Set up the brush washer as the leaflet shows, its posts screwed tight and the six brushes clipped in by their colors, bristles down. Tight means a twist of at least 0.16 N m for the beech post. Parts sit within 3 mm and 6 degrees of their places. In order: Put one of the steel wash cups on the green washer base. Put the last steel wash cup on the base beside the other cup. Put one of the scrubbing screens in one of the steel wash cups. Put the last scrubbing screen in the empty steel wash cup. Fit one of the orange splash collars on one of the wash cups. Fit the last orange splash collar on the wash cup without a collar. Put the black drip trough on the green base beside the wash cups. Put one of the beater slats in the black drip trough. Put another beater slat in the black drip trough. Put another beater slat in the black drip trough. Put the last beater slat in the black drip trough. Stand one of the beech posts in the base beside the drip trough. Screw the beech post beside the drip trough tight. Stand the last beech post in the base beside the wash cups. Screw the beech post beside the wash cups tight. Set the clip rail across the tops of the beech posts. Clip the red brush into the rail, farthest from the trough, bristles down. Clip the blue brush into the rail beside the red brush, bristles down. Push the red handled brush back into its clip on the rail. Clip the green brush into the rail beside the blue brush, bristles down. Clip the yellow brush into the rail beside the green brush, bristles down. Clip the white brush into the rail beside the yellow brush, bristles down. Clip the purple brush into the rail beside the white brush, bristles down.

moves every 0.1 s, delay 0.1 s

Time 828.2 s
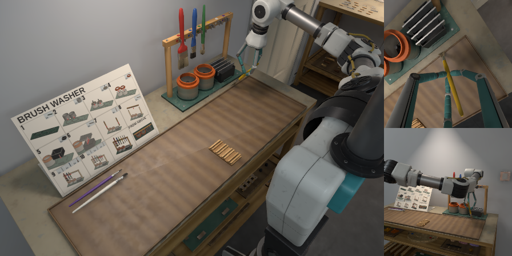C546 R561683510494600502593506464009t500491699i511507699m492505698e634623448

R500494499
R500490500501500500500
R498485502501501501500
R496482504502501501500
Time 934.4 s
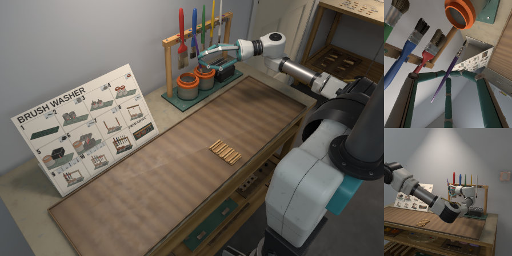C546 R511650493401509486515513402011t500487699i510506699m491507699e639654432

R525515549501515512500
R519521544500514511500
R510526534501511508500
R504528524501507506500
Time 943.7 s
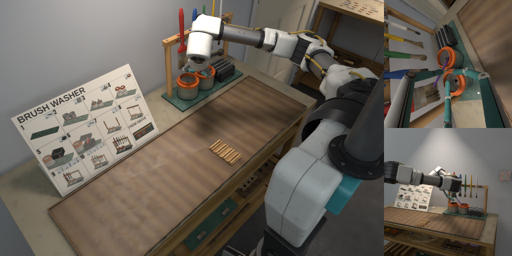C546 R506673502499573568480567428028t500480700i517510699m482510700e595623457

R496507505515498498500e493492502
R498507508510499499500
R501506509e500493501
R501505507
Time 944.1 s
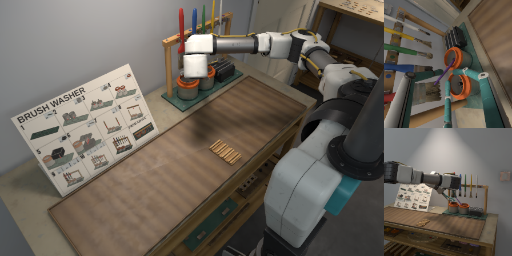C546 R504675504499559581483580442028t500480700i517510699m482510700e591621458

R501502504
hold
hold
hold
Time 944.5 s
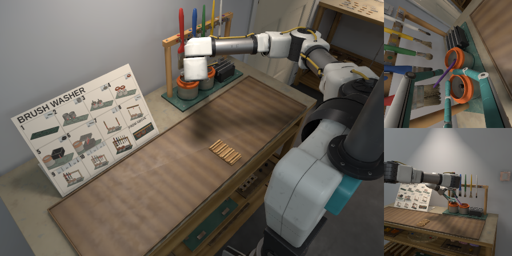C546 R504676507499557582483581443028t500480700i517510699m482510700e591620458

R500499499
R501500500
R502502502
R503503503501500501500
R502504503
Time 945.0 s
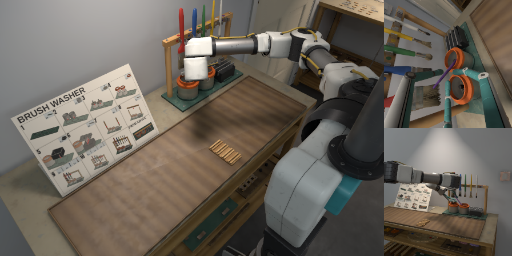C546 R505677507499557582483581443028t500480700i517510699m482510700e592620458

R502504503
R502504503
R502504504
R502504504
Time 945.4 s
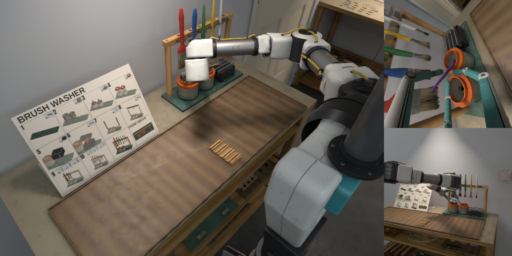C546 R505678509499557582482581444028t500480700i517510699m482510700e593620458

R501504505
R501503505e502499500
R501503505
R501502505
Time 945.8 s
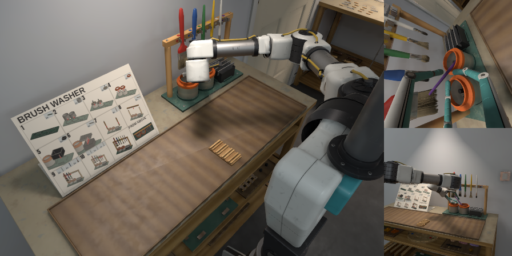C546 R506680511499557582482581444028t500480700i517510699m482510700e593621458

R501503505
R501503506
R500503505
R500503504
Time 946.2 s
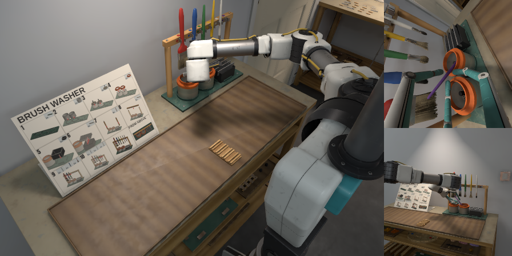C546 R506681513499557582482581444028t500480700i517510699m482510700e593621458

R499502504
R500502504
R500501504
hold
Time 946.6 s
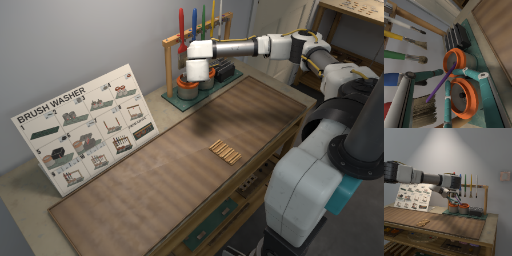C546 R506683515499557582482581444028t500480700i517510699m482510700e593621458

R500500501
hold
hold
hold
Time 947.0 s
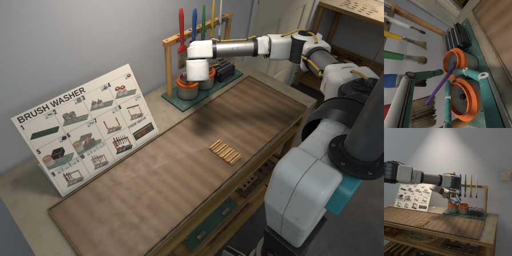C546 R506683516499557582482581444028t500480700i517510699m482510700e593621458

Rt500503500i499499500m503499500
Rt500503499i497498499m504498499
R501498498t500507498i492495498m509495497
Rt500501500i501500500m501499500
Rt500503499i497498499m504498499
Rt500499501i501501501m498501501
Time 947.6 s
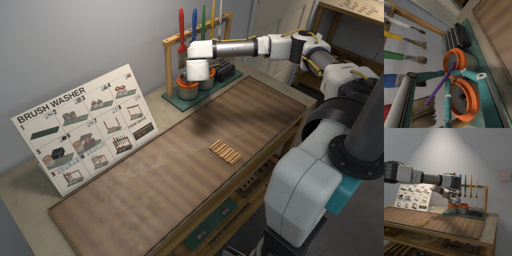C546 R506683516499557582482581444015t500485698i512507698m489507698e593621458

R500498499t500501500i498499500m501499500
Rt500504499i494497498m506497498
Rt500500501i500500501m500500501
Rt500501500i499499500m501499500
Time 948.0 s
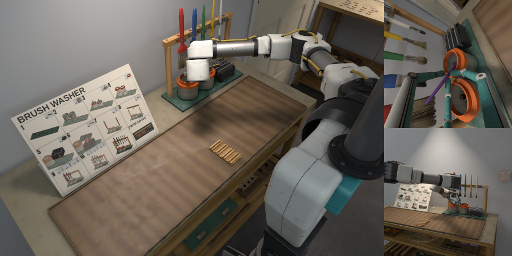C546 R506683516499557582482581444010t500487698i510506698m491505698e593621458

Rt500504499i495497499m504497499
Rt500508498i491495497m509495497
Rt500507498
R500498498m507496497
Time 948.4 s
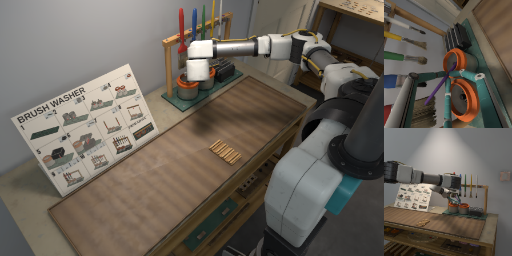C546 R506683516499557582482581444007t500489698i509505698m492505698e593621458

Ri493496497
hold
hold
Ri494496498
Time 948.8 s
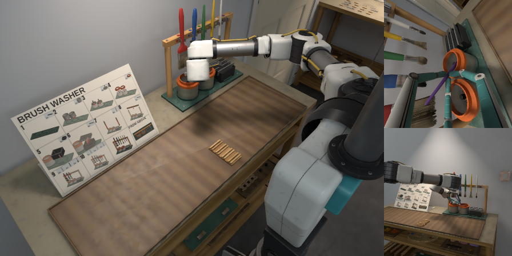C546 R506683516499557582482581444006t500489698i508505697m493505698e593621458

hold
hold
R501497499500499501500i495497499m505495498
R503495499499499503500t500504499i496498499m503496499
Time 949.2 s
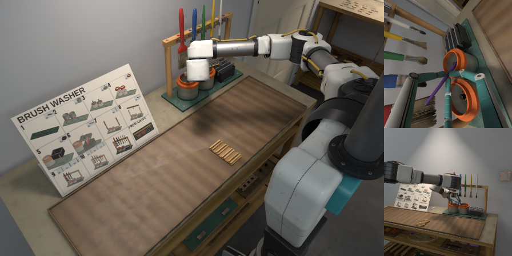C546 R506683516499557582482581444006t500489698i508505698m493505698e593621458

R505492499498499505500t500503499i497498499m502496499
R507490499497498507500t500502500i498498500m502497499
R509488499497498508500i499499500
R511486499496497510500t500502499i500499500m502498499
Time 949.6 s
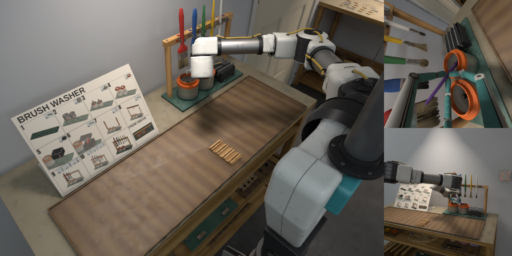C546 R507681516495559581479578442007t500489699i508505698m492504698e597620458

R512485499495497512500m501498499
R513485498495497514500
R513486497495497514500
R513487497496498515500
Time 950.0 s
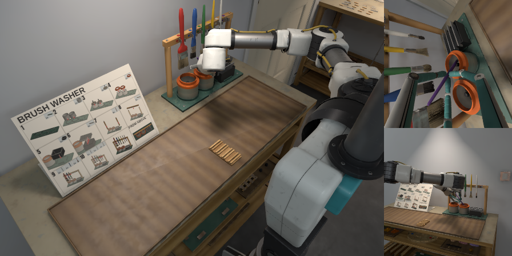C546 R511677515484561577471572437007t500489698i509505698m492505698e608618457

R513488498496499515500
R513489498495501515500t500502500m501497500
R513489499494503514500
R511490499493504514500
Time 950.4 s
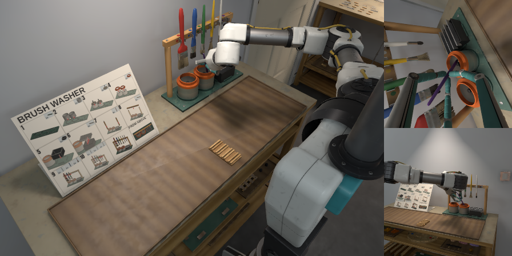C546 R514674515474562574460563433008t500489699i508505698m491504698e619616455

R509491500491505512500t500503499i499499500m502497499
R509492500490506510500
R508492501488506508500
R506492501487506507500
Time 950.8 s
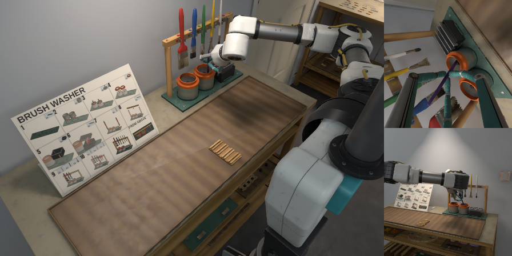C546 R518671515470565569448550430007t500489699i508505698m491504699e626615453

R504492502486506506500
R504493503485506505500
R503494503485506504500
R503494503485505503500e496494502
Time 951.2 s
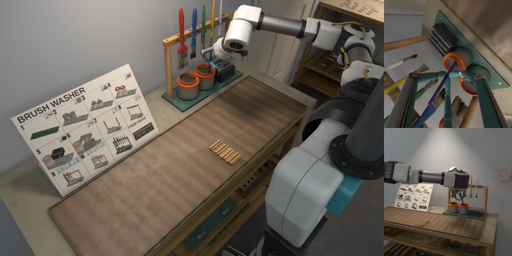C546 R519670516470574561441535427007t500489699i508505698m491504699e627613453

R502494502485505502500
R502494502484505501500
R502495502484505501500
R502496502484504501500m503498499
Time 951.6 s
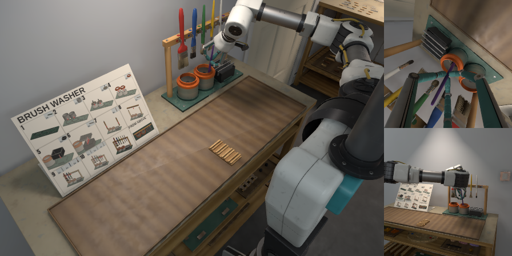C546 R520669517472583549436521426007t500489699i508505698m491504699e625612454

R502496503484504501500
R502496503485503501500
R501496503486503501500
R501497503488503501500
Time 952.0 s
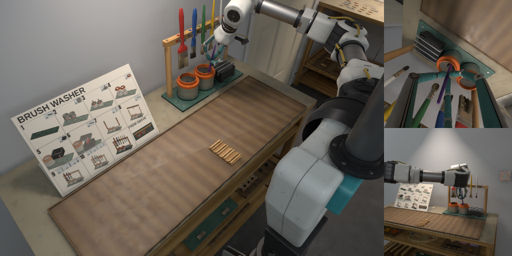C546 R521669518473590535433508426007t500489699i508505698m492504699e621612455

R501497501491502501500
R501498501493501501500
hold
hold
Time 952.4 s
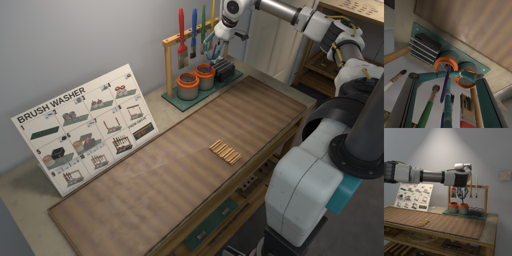C546 R521669518472593526431499428006t500489699i508505698m492504699e618612456

hold
hold
R500496498i498499500m503497499
R500493499t500504499i496498499m505496498
R500488499
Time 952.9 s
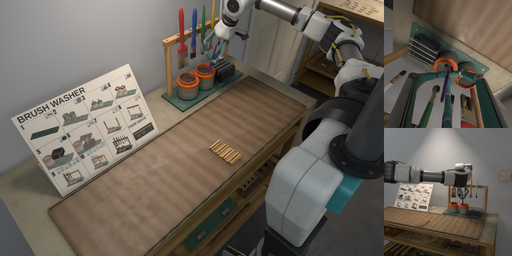C546 R521669518472593525431498428006t500489699i508504699m492504699e617612456

R500483499t500505499m505496498
R500476499
R500471498500501500500
R501465497499504501500
